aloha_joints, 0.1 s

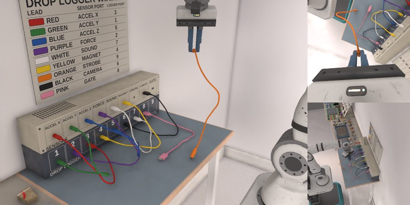R joints 1 -12 100 -10 86 58, 404 -42 1148, 10 -17 -98, 85 53 -1, 10. Torso joints 350. Camera -14 752 1340, 54 -75 -39, -81 -58 0
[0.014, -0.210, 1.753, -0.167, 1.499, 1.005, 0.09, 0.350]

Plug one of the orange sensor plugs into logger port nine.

[0.170, -0.184, 1.861, -0.123, 1.307, 0.628, 0.00, 0.350]
